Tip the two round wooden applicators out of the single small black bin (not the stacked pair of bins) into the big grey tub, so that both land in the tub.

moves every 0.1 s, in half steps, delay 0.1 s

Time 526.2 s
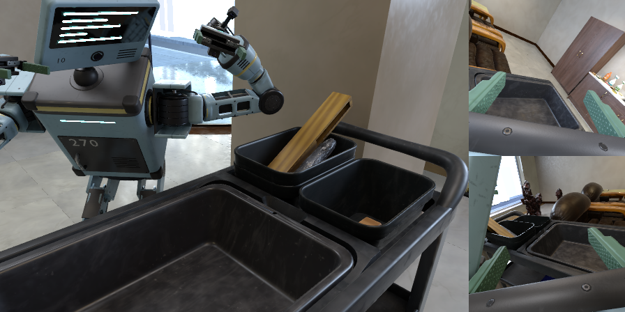C523 R380545473596507474475490404110e308614475 L492531495514507401407467484110e530583576

hold
L505498495502498500500
L511496488506498499500
L522494477515496499500
L536492463521492499500
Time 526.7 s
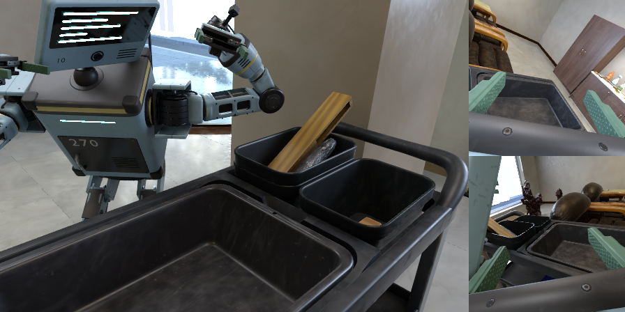C523 R380545473596507474475490404110e308614475 L494530493516513402407468481110e531579574

L552494449527488500500
L564498439531486499500
L572508433533486500500
L575518430533486500491
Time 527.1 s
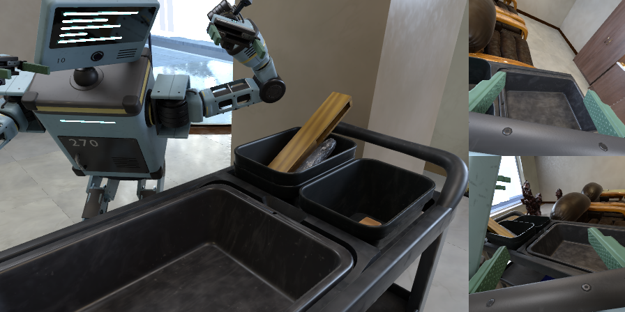C523 R380545473596507474475490404110e308614475 L506530482524531408409473467110e530570571

L575526428533486500500
L575534430533486498478
L572544431532486497500
L569552435531486499487
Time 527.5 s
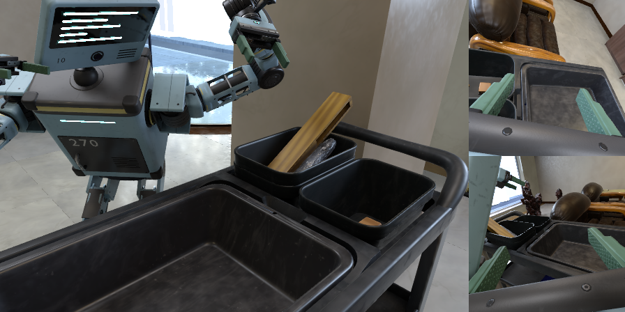C523 R380545473596507474475490404110e308614475 L522536467533553422413484452087e527557566

L567558438531486499500
L564564441531486499487
L559574444529486499500
L554580447529486499487
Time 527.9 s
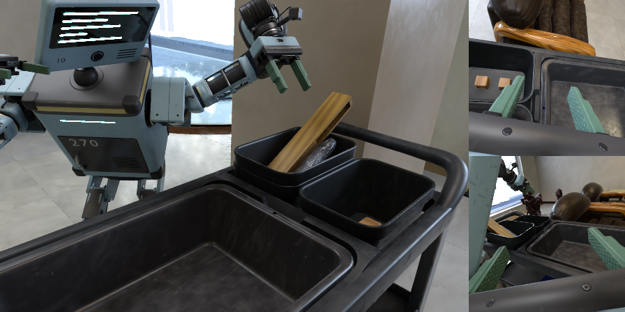C523 R380545473596507474475490404110e308614475 L536549454540570441419497441061e524546556

L548586454529486499500
L541592459529488499489
L535592465527490500500
L527588472521490499500
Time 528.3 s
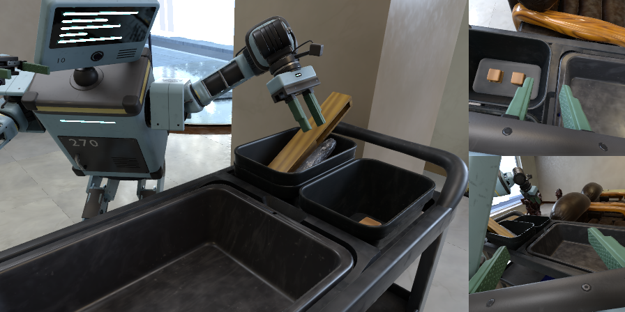C523 R380545473596507474475490404110e308614475 L547571444545582464425512434038e521542539

L519574480513494499500
L512556486
L506534493
hold
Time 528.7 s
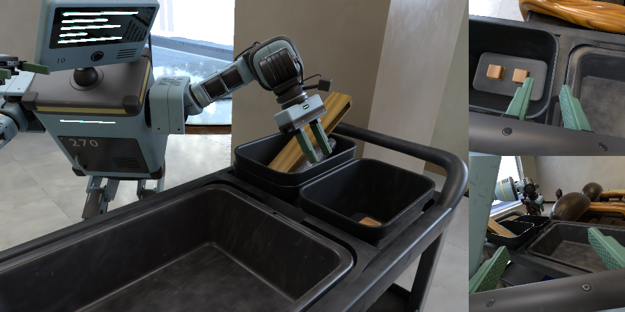C523 R380545473596507474475490404110e308614475 L550583441546583470427517433038e521543534

hold
hold
L500500500
L500504498
L504516493
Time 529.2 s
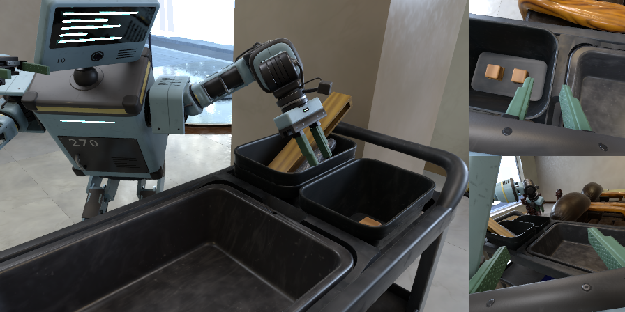C523 R380545473596507474475490404110e308614475 L550584440546583470427516433038e522544534

L508530485
L512548478
L515562473500498500500
L516574469
